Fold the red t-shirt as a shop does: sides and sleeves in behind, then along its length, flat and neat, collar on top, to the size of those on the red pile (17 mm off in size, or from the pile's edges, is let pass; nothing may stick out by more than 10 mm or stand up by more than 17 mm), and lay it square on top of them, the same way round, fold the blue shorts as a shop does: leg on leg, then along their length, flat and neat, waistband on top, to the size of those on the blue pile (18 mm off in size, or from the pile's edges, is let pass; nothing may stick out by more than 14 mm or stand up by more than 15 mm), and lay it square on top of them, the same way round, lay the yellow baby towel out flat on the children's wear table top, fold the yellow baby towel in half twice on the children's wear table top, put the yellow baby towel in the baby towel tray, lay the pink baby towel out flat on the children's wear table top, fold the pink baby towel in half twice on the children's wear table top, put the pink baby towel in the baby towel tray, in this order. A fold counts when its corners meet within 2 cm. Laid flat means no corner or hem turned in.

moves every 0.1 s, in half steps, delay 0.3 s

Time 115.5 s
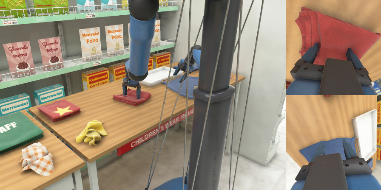C523 R555630627457586528452452574060e588596533 L478656611500600501587500450094e491587532

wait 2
L500498494500494500500
L501498490500488500500
L500500487500484500500
L500502487500482500500
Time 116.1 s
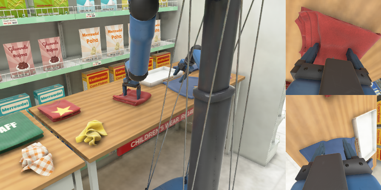C523 R555630627457586528452452574060e588596533 L478656611500600501587500451094e491587532

L501502485500480500500
L501500485500480500500
L499500485500480500500
L499500483500478500500
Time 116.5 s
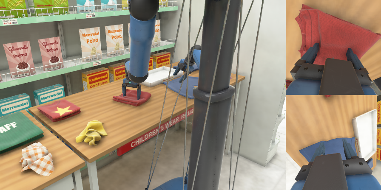C523 R555630627457586528452452574060e588596533 L478656608500600501593500463093e491589529

L499502483500478500500
L499500483500476500500
L501500479498474499500
L500500481498474499500
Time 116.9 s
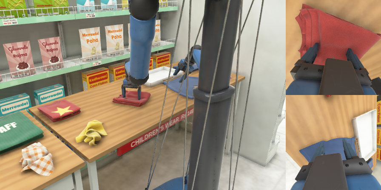C523 R555630627457586528452452574060e588596533 L478656604500600501598500481094e491590525

L500500481499474502500
L501500479499472502500
L501500477500472500500
L501502477500470500500
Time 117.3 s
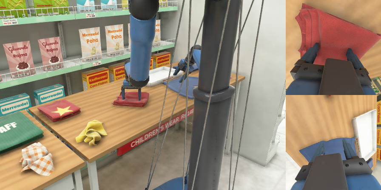C523 R555630627457586528452452574060e588596533 L478656600500600500600500499094e492592521

L501500479500468500500
L499500477500468500500
L499500477500468500500
L499500477500468500500
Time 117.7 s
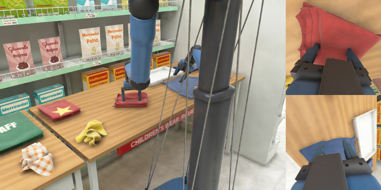C523 R555630627457586528452452574060e588596533 L478656595500600500598500522094e493594516

L499500477500468500500
L500502475500468500500
L500502475500466500500
L500500475498466499500
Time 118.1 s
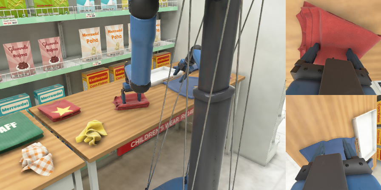C523 R555630627457586528452452574060e588596533 L478656589500600500588500548094e493595511

L500500475498466499500
L500500475500464500500
L500500475500464500500
L500500475500466500500
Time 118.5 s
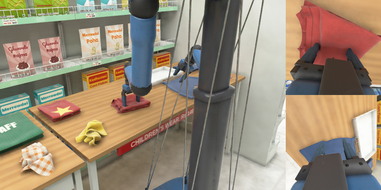C523 R555630627457586528452452574060e588596533 L478656585500600500574500567094e494596506

L500500475500466500500
L498500474500466500500
L499502472500466500500
L500500475500466500500
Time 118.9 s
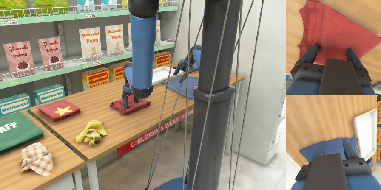C523 R555630627457586528452452574060e588596533 L478656578500600500550500587094e495597500

L500500475498466499500
L500500475498466499500
L502500475499466502500
L501500477499468502500
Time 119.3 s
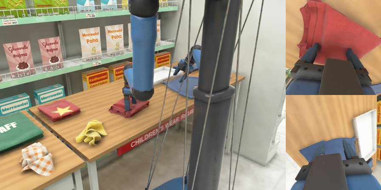C523 R555630627457586528452452574060e588596533 L478656573500600500529500596094e496598495

L499502477500468500500
L499500477500468500500
L499500477500470500500
L499500478500470500500
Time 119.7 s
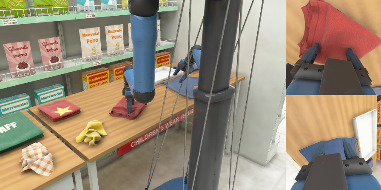C523 R555630627457586528452452574060e588596533 L478656567500600500500500600094e498598490

L501500479500470500500
L501500479500472500500
L501500479500474500500
L501500479500474500500
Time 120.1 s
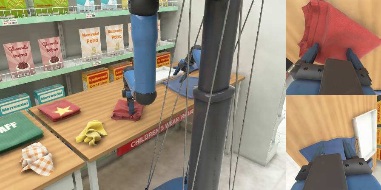C523 R555630627457586528452452574060e588596533 L478656563500600500479500598094e499598485

L500500481500474500500
L500502481498476499500
L499500483498476499500
L499500485500478500500
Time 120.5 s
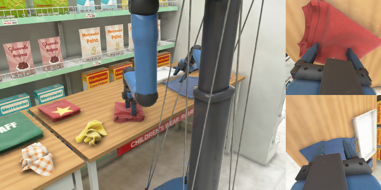C523 R555630627457586528452452574060e588596533 L478656558500600500459500591094e500598481

L501500485500480500500
L501502484500480500500
L501500485500480500500
L500500487500482500500
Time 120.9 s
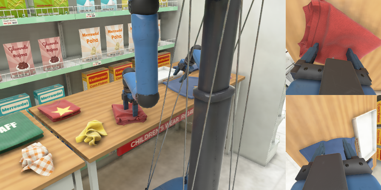C523 R555630627457586528452452574060e588596533 L478656555500600500443500582094e501597478

L500500487500484500500
L499500489500486500500
L500500494
hold
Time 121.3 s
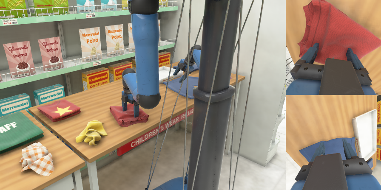C523 R555630627457586528452452574060e588596533 L478656552500600500432500573094e502597475

hold
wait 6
L501500498498494499500
L503502497498490499500
L506502496500490500500
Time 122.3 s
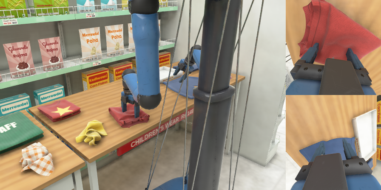C523 R555630627457586528452452574060e588596533 L478656550500600500429500570094e502597474

L507500492500488500500
L508500490500486500500
L508500488500486500500
L510500489500484500500
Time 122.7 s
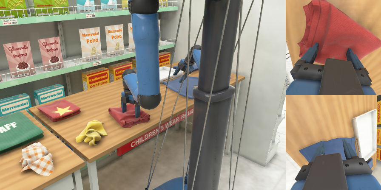C523 R555630627457586528452452574060e588596533 L479656550500600500424500565094e503597473

L513500487500484500500
L513500485500486500500
L516500484500488500500
L516500482500492500500
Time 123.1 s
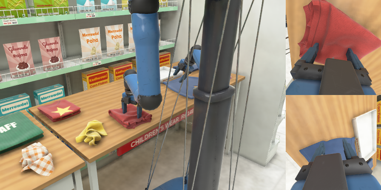C523 R555630627457586528452452574060e588596533 L481656547500600500417500555094e503596470

L517502480500494500500
L517500480
L517500480500496500500
L518500483
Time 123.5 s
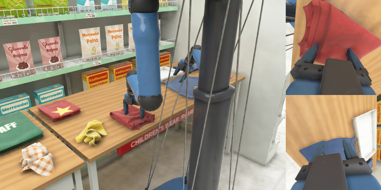C523 R555630627457586528452452574060e588596533 L485656543500600500413500549094e503595465

L518500485499496497500
L514500484
L513500487500498500500
L509500492
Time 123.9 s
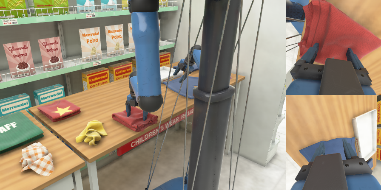C523 R555630627457586528452452574060e588596533 L489656540500600500411500546094e503593461

hold
hold
hold
hold
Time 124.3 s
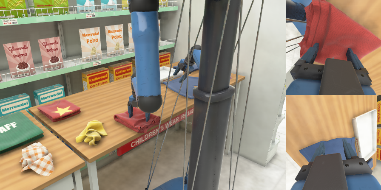C523 R555630627457586528452452574060e588596533 L491656537500600500411500545094e502593458

hold
L500502500
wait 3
L499500502
hold
L499500504 B498500501
L500500506 B497501501
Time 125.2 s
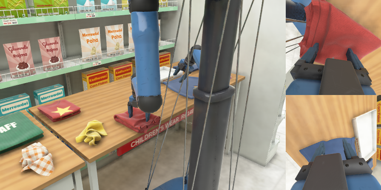C523 R555630627457586528452452574060e588596533 L491656537500600500411500545094e502593459

L500500506 B497501501
L498500506 B497501501
L497500509 B495501501
L496500511500502500500 B495501501
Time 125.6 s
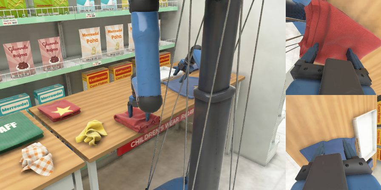C523 R555630626457586527452452574060e588596532 L491656538500600500410500545094e502593459

L496500511 B494501502
L497500514 B493502502
L497500516 B493502502
L494500517 B492502502
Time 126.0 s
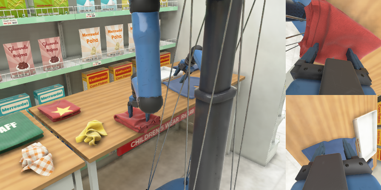C523 R556630624457586527452452574060e589596530 L491656538500600500411500545094e503594459

L494502519 B491502503
L496500520500502500500 B491502503
L495500521 B491502503
L494500523 B489503503
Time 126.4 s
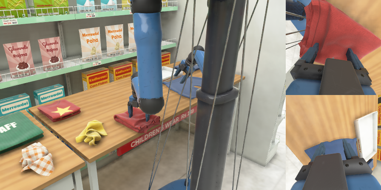C523 R556630621457586527451453573060e590596527 L491656538500600500410500544094e504595459

L494500523 B489503503
L492500523500502500500 B488503503
L492500525 B488503503
L493500527500502500500 B487503503
